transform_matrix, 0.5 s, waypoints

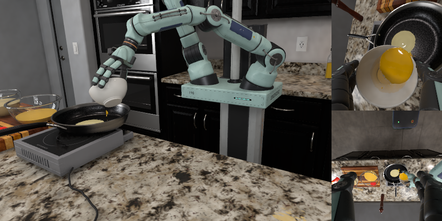R 521 -356 1511, 24 -2 -97, 9 100 0, 152, tips 0 -92 177, 15 90 178, -15 90 178. L 833 -163 1146, 57 -14 -81, -80 -31 -51, 142, tips 0 82 179, 15 -83 179, -15 -82 179. Camera 1535 627 1371, -77 -57 -30, -59 81 -4
right matrix: -0.965 0.094 0.243 0.521 0.091 0.996 -0.024 -0.356 -0.244 -0.001 -0.970 1.511; gripper: 0.152; thumb: 0.000 -0.092 0.177; index: 0.015 0.090 0.178; middle: -0.015 0.090 0.178
left matrix: 0.182 -0.802 0.569 0.833 -0.940 -0.312 -0.139 -0.163 0.289 -0.509 -0.811 1.146; gripper: 0.142; thumb: 0.000 0.082 0.179; index: 0.015 -0.083 0.179; middle: -0.015 -0.082 0.179

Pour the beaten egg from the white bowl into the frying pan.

right matrix: -0.965 0.094 0.244 0.521 0.091 0.996 -0.024 -0.356 -0.245 -0.001 -0.970 1.511
left matrix: 0.135 -0.800 0.585 0.834 -0.964 -0.244 -0.110 -0.167 0.231 -0.549 -0.803 1.146; gripper: 0.127; thumb: 0.000 0.058 0.183; index: 0.015 -0.061 0.183; middle: -0.015 -0.062 0.184
